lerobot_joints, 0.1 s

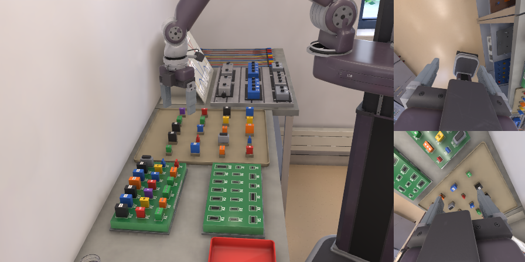R joints 43 46 7 88 0 39 -42, 396 -505 178, 0 0 -100, -2 -100 0, 82. L joints 1 45 5 89 0 41 -1, 522 195 194, 0 0 -100, 0 -100 0, 94. Torso joints 830. Base. Camera 1205 176 644, -70 -54 -46, -59 81 -4
{"right_j1.pos": 43.4, "right_j2.pos": 46.3, "right_j3.pos": 6.5, "right_j4.pos": 88.1, "right_j5.pos": 0.2, "right_j6.pos": 38.8, "right_j7.pos": -42.1, "right_grip.pos": 88, "left_j1.pos": 0.8, "left_j2.pos": 45.2, "left_j3.pos": 5.3, "left_j4.pos": 88.5, "left_j5.pos": -0.1, "left_j6.pos": 41.0, "left_j7.pos": -0.8, "left_grip.pos": 100, "t1.pos": 830.0, "forward.pos": 0.0, "left.pos": 0.0, "turn_left.pos": 0.0}

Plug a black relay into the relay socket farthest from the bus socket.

{"right_j1.pos": 44.6, "right_j2.pos": 47.1, "right_j3.pos": 7.3, "right_j4.pos": 88.1, "right_j5.pos": 0.5, "right_j6.pos": 36.4, "right_j7.pos": -37.7, "right_grip.pos": 45, "left_j1.pos": 0.8, "left_j2.pos": 45.2, "left_j3.pos": 5.3, "left_j4.pos": 88.5, "left_j5.pos": -0.1, "left_j6.pos": 41.1, "left_j7.pos": -0.8, "left_grip.pos": 100, "t1.pos": 830.0, "forward.pos": 0.0, "left.pos": 0.0, "turn_left.pos": 0.0}
